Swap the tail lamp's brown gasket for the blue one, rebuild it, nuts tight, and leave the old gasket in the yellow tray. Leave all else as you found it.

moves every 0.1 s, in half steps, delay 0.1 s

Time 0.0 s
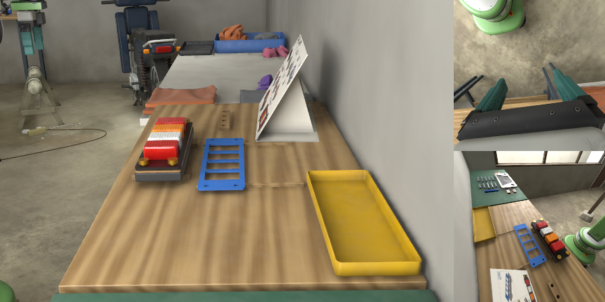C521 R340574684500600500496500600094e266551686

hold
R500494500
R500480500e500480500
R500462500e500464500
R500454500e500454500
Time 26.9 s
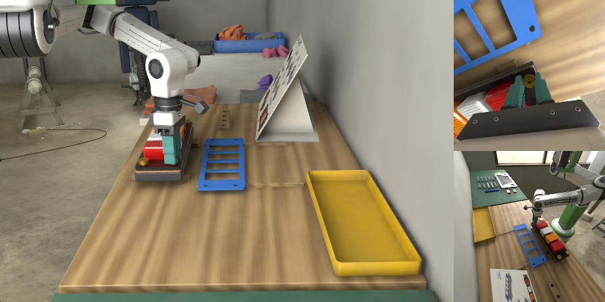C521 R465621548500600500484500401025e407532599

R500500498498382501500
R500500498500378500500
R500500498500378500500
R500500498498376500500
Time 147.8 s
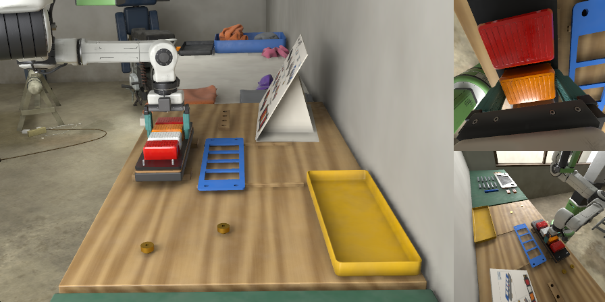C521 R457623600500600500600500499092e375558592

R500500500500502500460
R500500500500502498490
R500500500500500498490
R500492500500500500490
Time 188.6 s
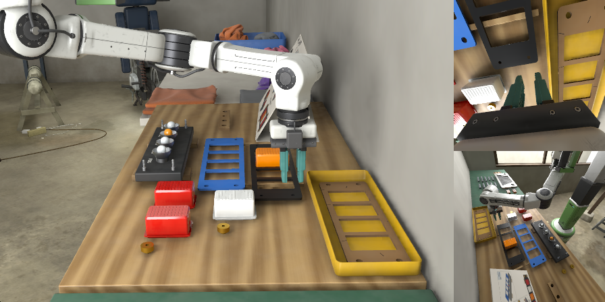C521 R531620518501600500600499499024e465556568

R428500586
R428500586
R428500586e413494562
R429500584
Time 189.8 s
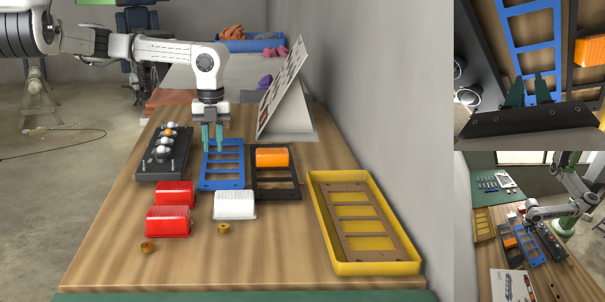C521 R486622571501600500600499498024e408555596

R475532529
R490518514
R497502503
hold
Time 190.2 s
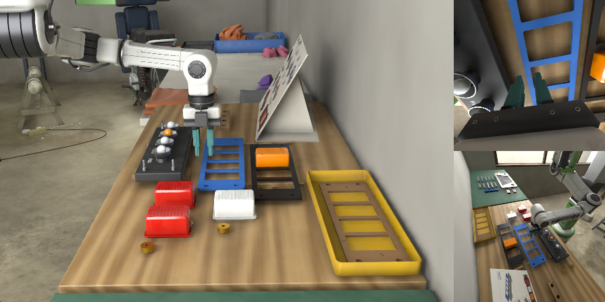C521 R483627575500600500600500498024e403557596

hold
R500518500
R499536498
R499538498500498500500
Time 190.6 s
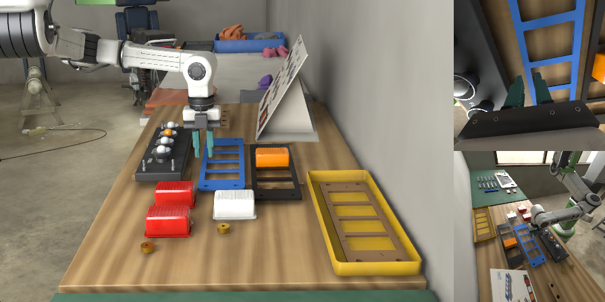C521 R483630575500600500600500498024e403559595

R498526500
R500514500
hold
hold
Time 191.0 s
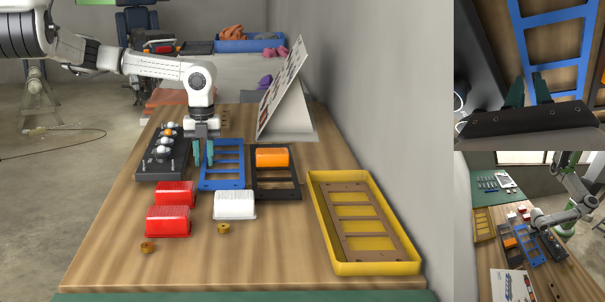C521 R483634575500600500600500499024e404561595

R498500500500500500476
hold
hold
hold
hold
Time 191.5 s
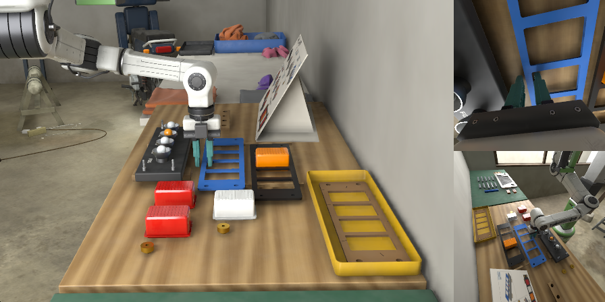C521 R482634575500600500600500499013e403561595

hold
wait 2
R500496500
R500488500
R500476500
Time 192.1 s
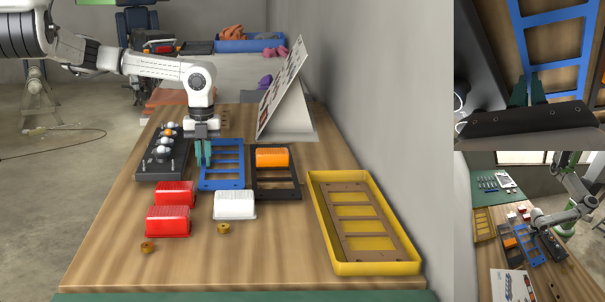C521 R482634575500600500600500499012e403561595

R500466500
R500460500
R500472500
hold
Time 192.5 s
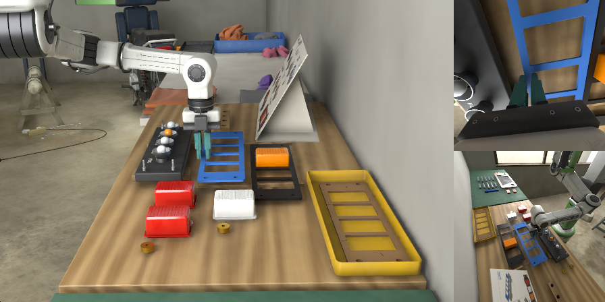C521 R483627575500600500600500499012e403558596

hold
R500470500e505476505
R500440500
R498424501
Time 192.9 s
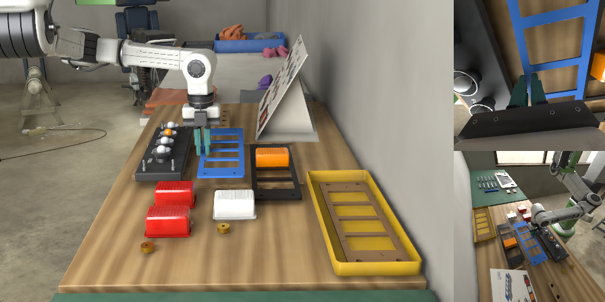C521 R483621575500600500600500499012e403553597

R491430502
R463442510
R430458518
R403476526e399482495
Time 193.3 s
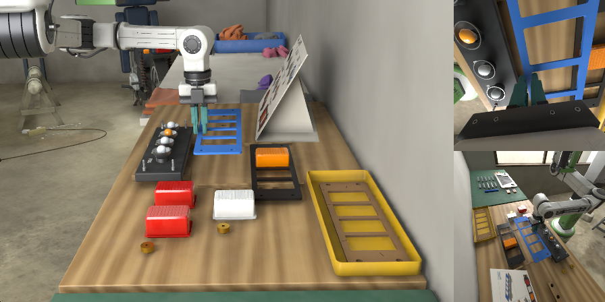C521 R477609576500600500600500499012e395547598

R392490530e388484486
R390502530e384492477
R395512529e386498469
R414526523
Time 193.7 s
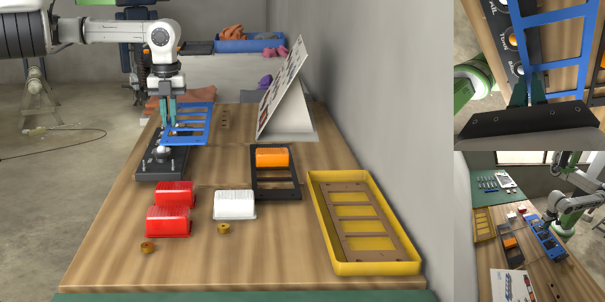C521 R455608582500600500600500499012e370545593

R439538516
R470540507
R489534502
R500520502502502500500
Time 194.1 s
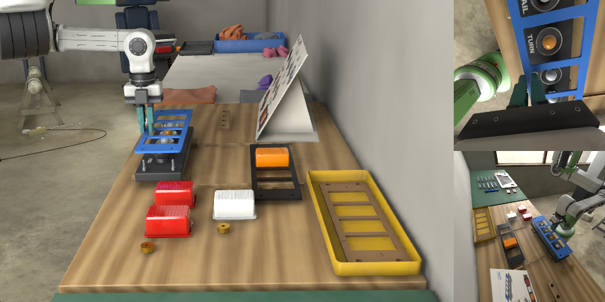C521 R444615585500600500600500499012e362549589

hold
hold
hold
R500506498
R500516498
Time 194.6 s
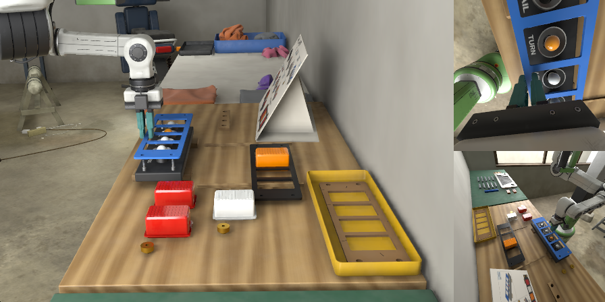C521 R444617585500600500600500498012e362550589

R500520500
R500518500
R500518500500498500500
R500518500
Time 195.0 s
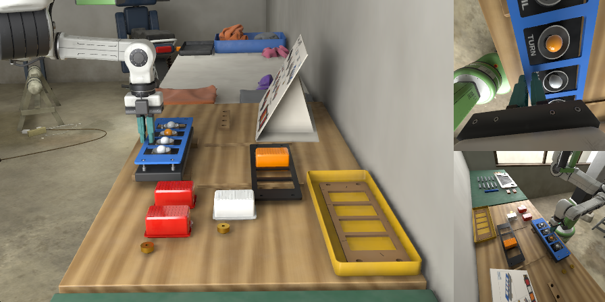C521 R444621585500600500600500498012e362552589

R500518500
R500516500
R500514500
R500514500
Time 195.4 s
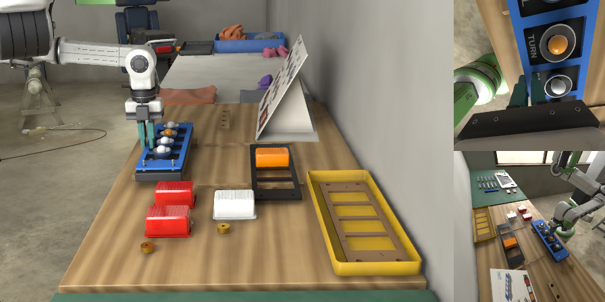C521 R444625585500600499600500499012e362554588

R500510500
R500510500
hold
hold
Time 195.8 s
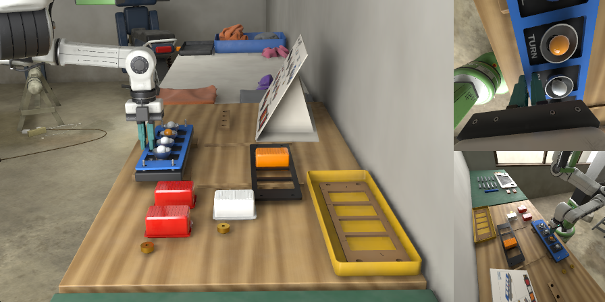C521 R444626585500600500600500499012e362555588

R500496498
R500488498
R500488500
R500494500500502500500
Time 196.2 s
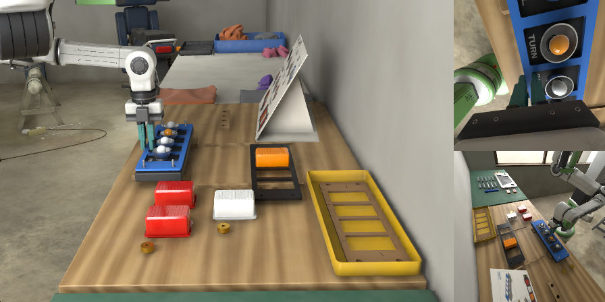C521 R444625585500600500600500499012e363554589

R500502500
R500506500
R500508500
R500508500498502500500
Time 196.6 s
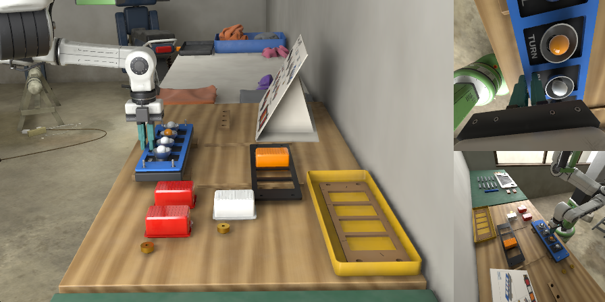C521 R444626585500600501600500498012e363554588

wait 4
R500502498498500500514
R500502498498500500505
hold
hold
hold
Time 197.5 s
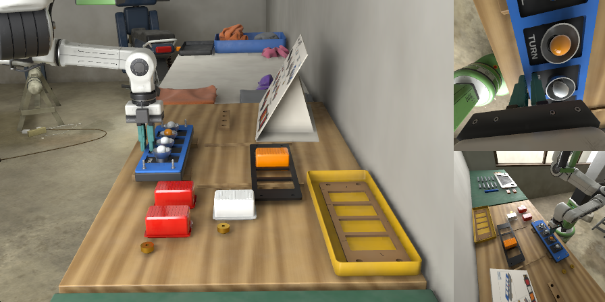C521 R444626585500600501600500498016e363555588

R500500500
R500484500
R500456500
R500436500
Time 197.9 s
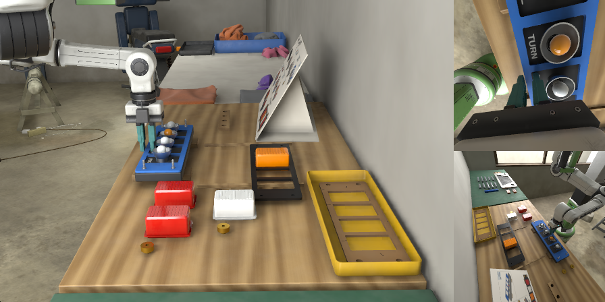C521 R444624585500600500600500498017e362553589

R501428496
R509436480500500500540
R518450449500500500540
R529468423500500500540e545488519
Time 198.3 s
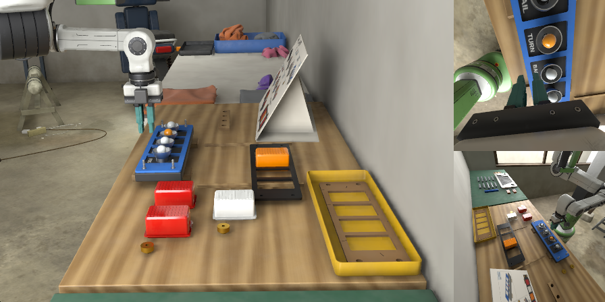C521 R445610582500600500600500498017e364547591

R535484403500500500540e562498523
R539496396500500500540e576510524
R539500394498500500540e594514520
R539500394498500501540e605518519
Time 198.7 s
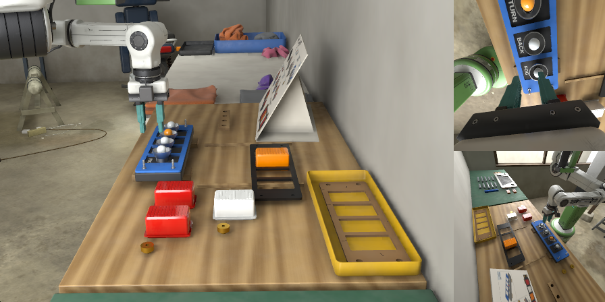C521 R453607562500600501600500498045e380547596

R539498394500500502540
R539500394500500500537
R539506394
R538520400
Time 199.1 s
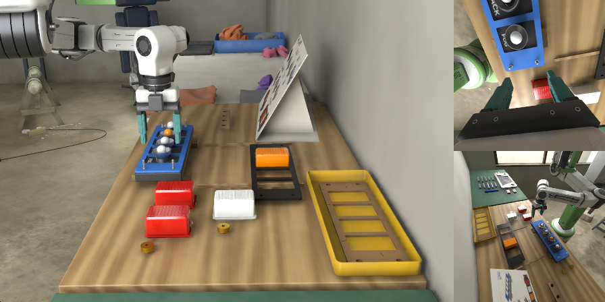C521 R461607540500600500600500498079e406552597

R535540405
R528556426
R517560455
R507548479
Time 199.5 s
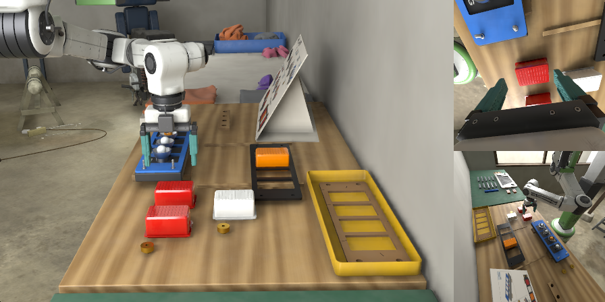C521 R468618521500600500600500498094e424562591

R502524492
hold
hold
R500518502
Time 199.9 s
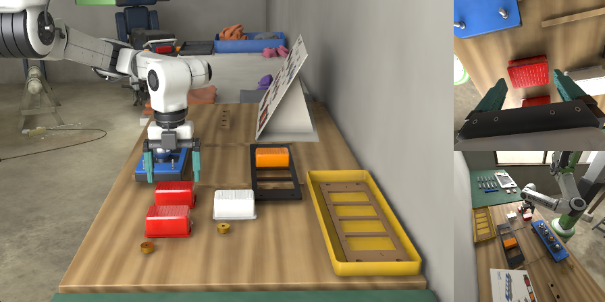C521 R469621520500600500600500498094e425564590

R500538502
R500540500
R500530500
hold
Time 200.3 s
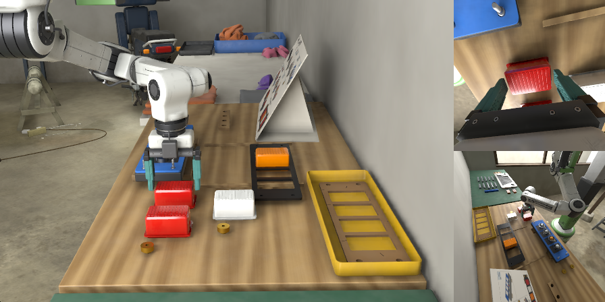C521 R469628521500600500600500498094e423567589

R500504500
hold
R500500500500500500460
R500500500500500500460
R500500500500500500460
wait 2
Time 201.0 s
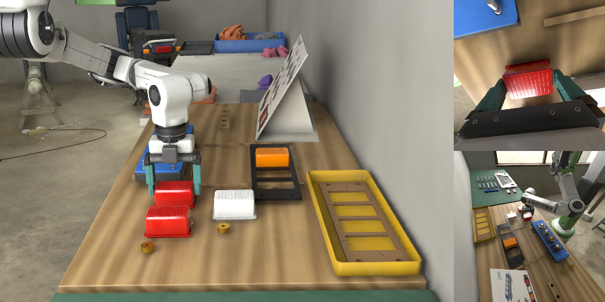C521 R469630521500600500600500498094e423568589

hold
R500498500500500500460
R500498500500500500460
R500500500500500500490
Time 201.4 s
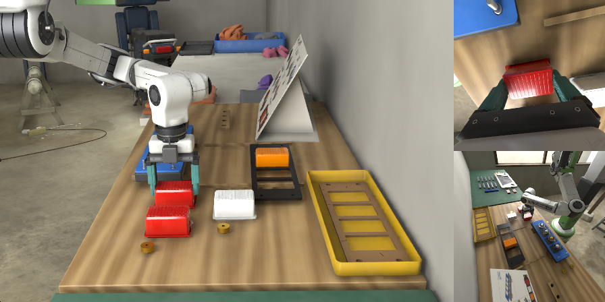C521 R469630521500600500600500498085e423568589

R500500500500500500490
R500494500500500500490
R500482500
R498470500
R498462500
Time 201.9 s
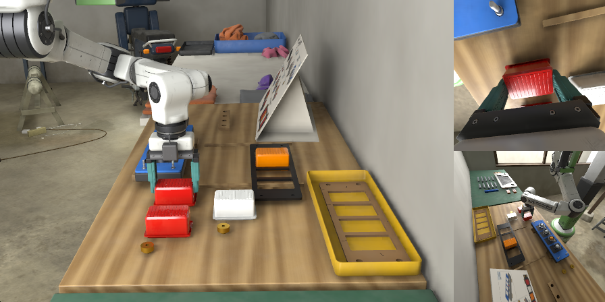C521 R469626521500600500600500498085e423566590

R500466500
R500482500
hold
hold
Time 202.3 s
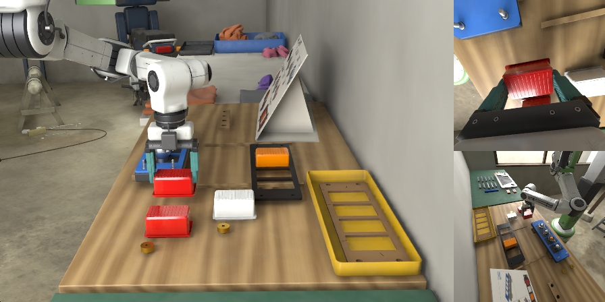C521 R468622521500600500600500498085e424564590

hold
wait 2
R501470504
R499440514502500500500
R494422534504500501500
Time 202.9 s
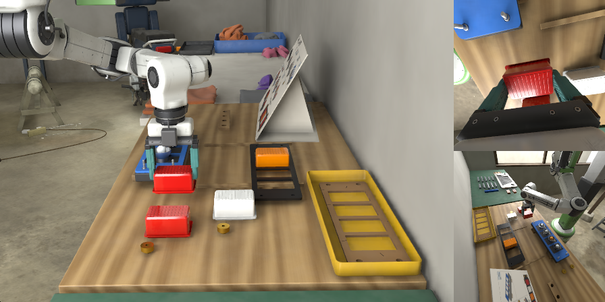C521 R469616522500600501600500498085e424561591

R493418556
R492430578504500499500
R488450594
R488474604504500501500
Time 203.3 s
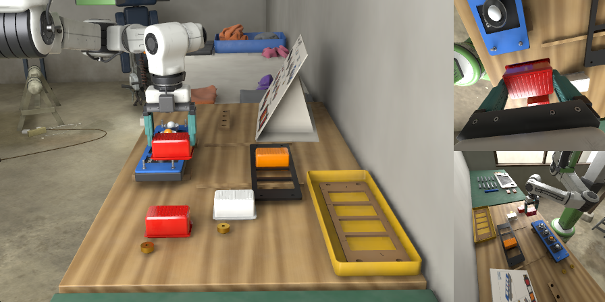C521 R467602537500600503600500498085e412549597

R487488608504500501500
R486498610e409476503
R486500612504500499500
R486500612504498499500
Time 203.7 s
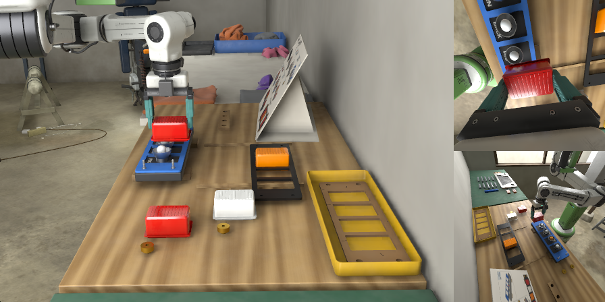C521 R463601563500600506600500498085e392545598

R486498610504498499500
R488498610504500499500
R486500610504500499500e459484492
R486500610504500499500
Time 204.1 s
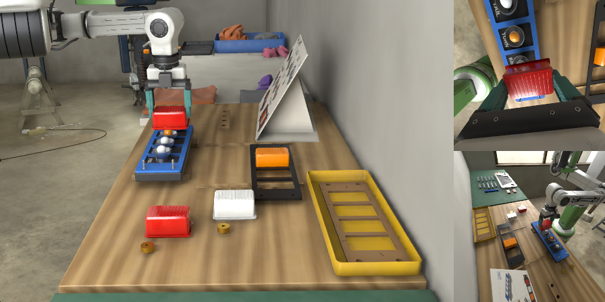C521 R461601587500600508600500499085e380543596

R486500610504500499500
R486502610506500501500
R487508606
R489522590504500499500e492502498
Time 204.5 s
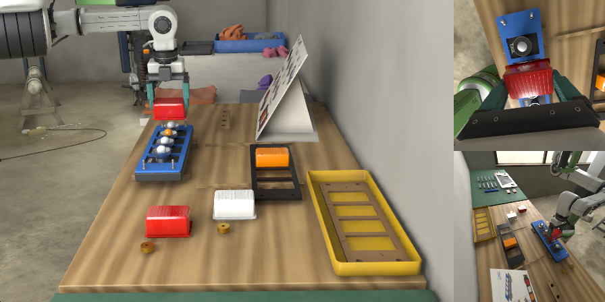C521 R458601607499599510600501498085e376542595

R492534568504500499500
R496536536
R500530510
R500518500
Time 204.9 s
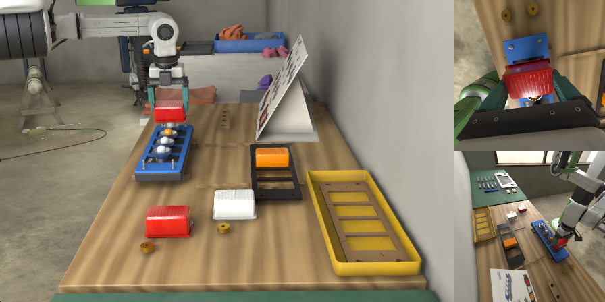C521 R457608616500599512600500498085e376544595

hold
hold
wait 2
R500504498
R500510498
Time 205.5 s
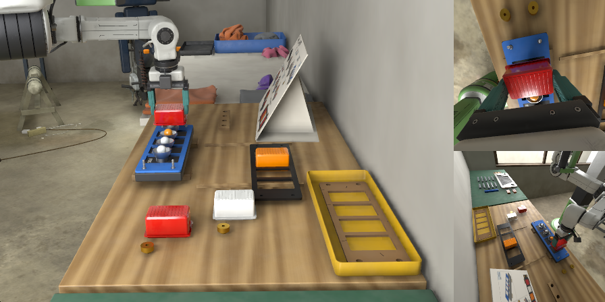C521 R457610616500599512600500498085e376545595

R500512500
R500510500
R500508502502498500500
R499506504
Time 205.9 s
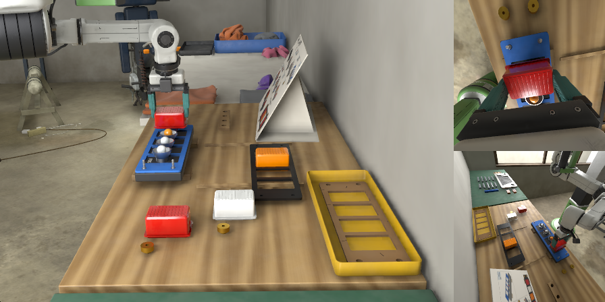C521 R457612616500599512600501499085e376546595

R499508504500500502500
R500512502497500503500
R500514500497500505500
R500516500497500505500
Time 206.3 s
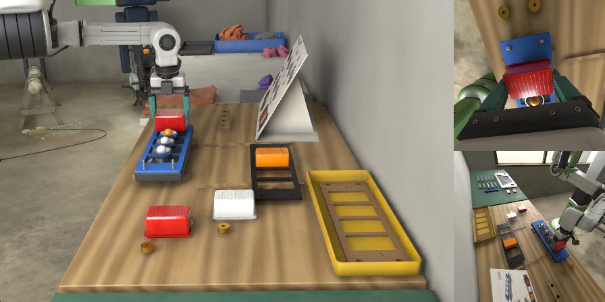C521 R457614617497599511600503499085e378548595

R500516500497500503500
R500514502497500503500
R500510502498500501500
R502506499498500500500
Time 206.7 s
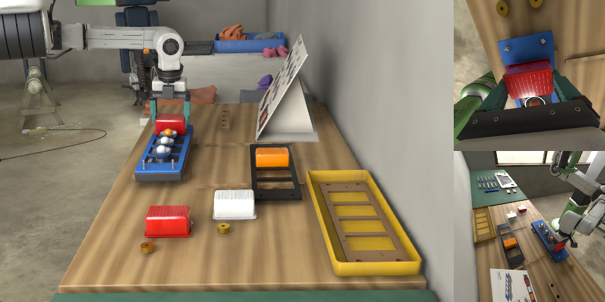C521 R457618617495599509600505499085e380549595

R503504497497500497500
R503502497495500497500
R502502500493500496500
R500504502491500494500
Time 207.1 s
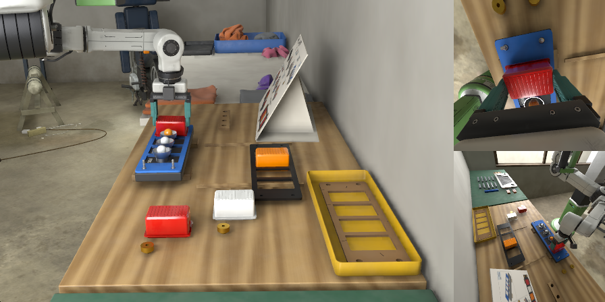C521 R458619617497600505600503499085e379551595

R498506501491500494500
R498508501493500496500
hold
hold
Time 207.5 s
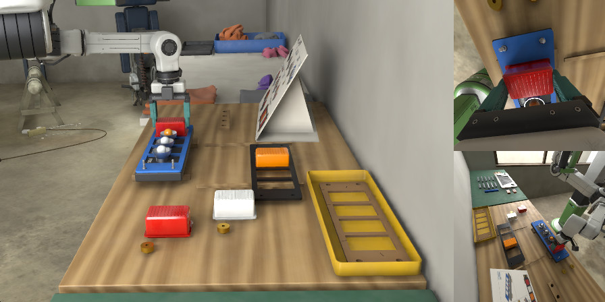C521 R457620617500600500600500499085e378553594

hold
hold
R500504500500500498514
hold
hold
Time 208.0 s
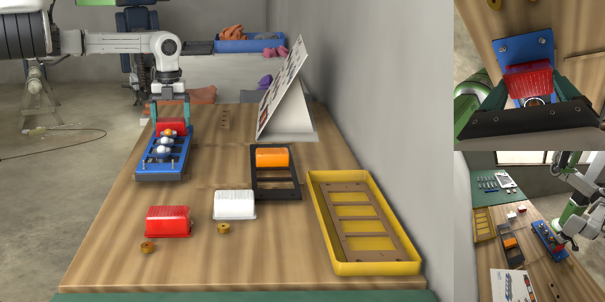C521 R457619617500600500600500499085e378553594

R500504500
hold
hold
R500494500
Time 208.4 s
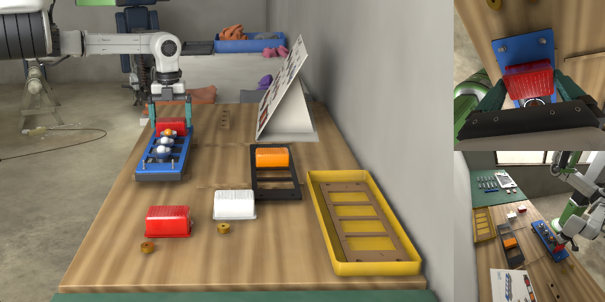C521 R457620617500600500600500498094e378553594

R500472500
R500448498e499466506
R505442487
R512448468
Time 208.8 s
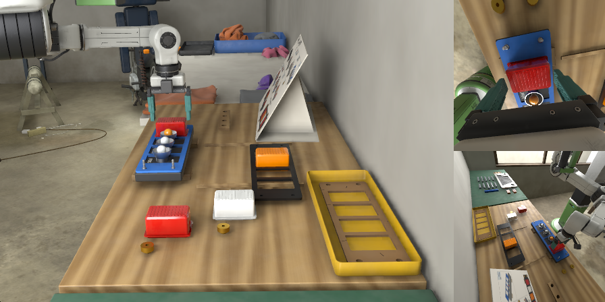C521 R458611616501600500600499499094e378548595

R525464438
R535476414500500502500
R542490401
R540496399e539500507
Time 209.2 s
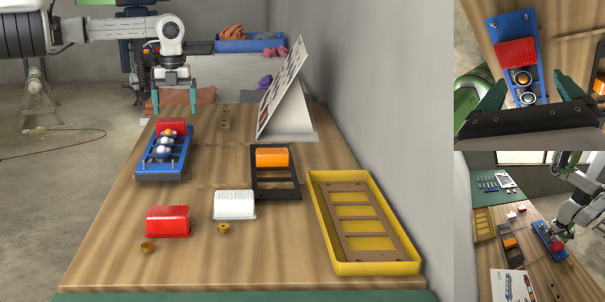C521 R465606597500600500600500499094e382547596

R541500397e548502507
R541500397e554506507
R541500397e563510505
R541498397e567508504
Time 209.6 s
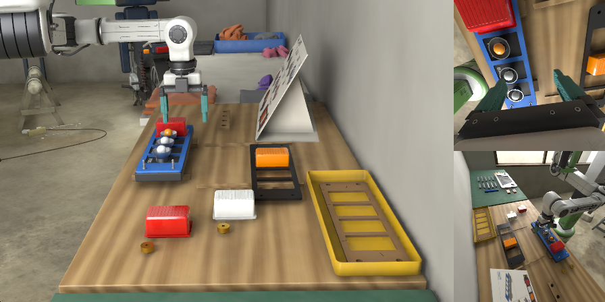C521 R473606578500600501600500499094e393548598

R541500397e576510500
R543500397e583510497
R543500397e588512492
R541500397e592512487
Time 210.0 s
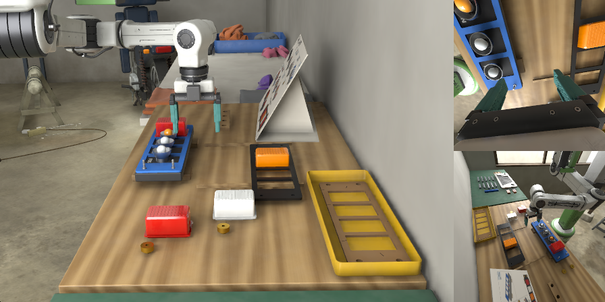C521 R482606556500600501600500499094e410550597

R541498397e595510481
R540498399e599510474
R540500399e600508468
R541502397e599508462
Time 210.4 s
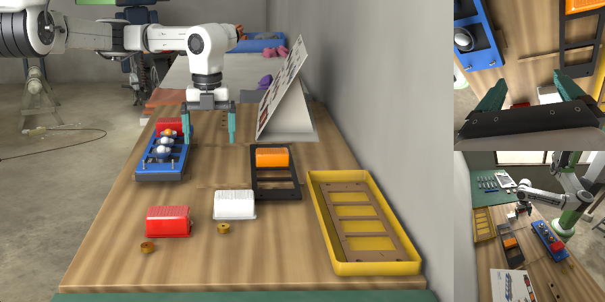C521 R491606535500600501600500499094e431551592

R543506397e599510454
R540514401e592514448
R536536410e579524445
R531554421
